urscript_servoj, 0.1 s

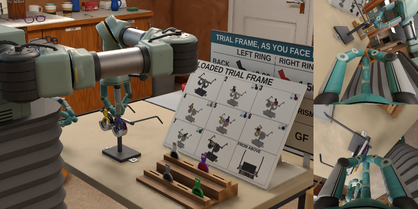R joints 92 24 -87 116 -127 114 57, 421 -56 159, 5 0 -100, -100 4 -5, 0, tips 0 -9 146, 6 5 146, -6 5 145. L joints 16 61 -43 116 -48 43 -105, 372 123 104, 15 -98 -11, 3 -10 99, 11, tips 0 14 147, 12 -7 146, -12 -7 146. Torso joints 402. Base. Camera -440 -1166 633, 64 70 -31, 74 -68 0
servoj([1.6077, 0.4146, -1.5141, 2.0257, -2.2169, 1.9835, 0.9970]) # right
rq_move(255) # right
set_thumb([0.000, -0.009, 0.146]) # right
set_index([0.006, 0.005, 0.146]) # right
set_middle([-0.006, 0.005, 0.145]) # right
servoj([0.2859, 1.0572, -0.7548, 2.0240, -0.8388, 0.7547, -1.8243]) # left
rq_move(235) # left
set_thumb([0.000, 0.014, 0.147]) # left
set_index([0.012, -0.007, 0.146]) # left
set_middle([-0.012, -0.007, 0.146]) # left
set_torso([0.402])
set_base([0.000, 0.000, 0.0000])

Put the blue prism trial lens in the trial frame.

servoj([1.6071, 0.4121, -1.5179, 2.0247, -2.2180, 1.9850, 0.9974]) # right
set_thumb([0.000, 0.003, 0.140]) # right
set_index([-0.008, -0.005, 0.136]) # right
set_middle([0.006, -0.003, 0.138]) # right
rq_move(234) # left
set_thumb([0.000, 0.014, 0.146]) # left
set_base([0.000, 0.000, 0.0001])
